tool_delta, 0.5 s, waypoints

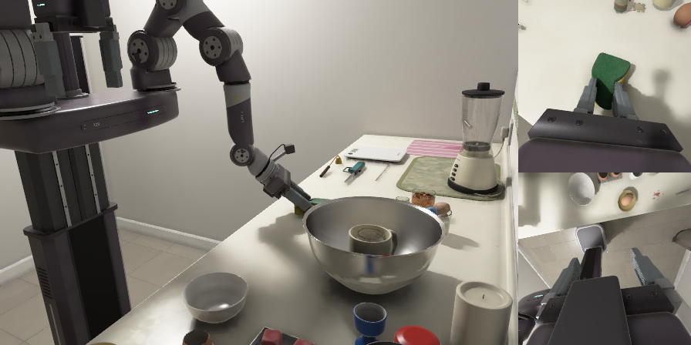R -263 45 619, 0 100 0, -50 0 -87, 94. L 107 424 1035, 74 67 1, -8 11 -99, 30. Camera 457, -1 31 95, 100 5 0

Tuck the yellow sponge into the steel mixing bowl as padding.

R500500500 L506498494500500500496
